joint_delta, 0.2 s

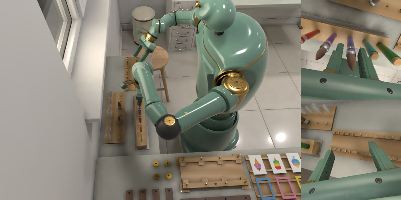R joints 43 54 -32 141 77 -96 -105, 480 -183 876, 57 34 -75, 34 -92 -16, 66. L joints 106 34 -90 114 -130 108 46, 488 110 876, 11 0 -99, 1 -100 0, 29. Torso joints 202. Base. Camera 483 788 1809, -4 -58 -81, -100 7 0

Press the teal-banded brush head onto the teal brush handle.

R500500500500500500500500 L501499500496501500497500 B500500500
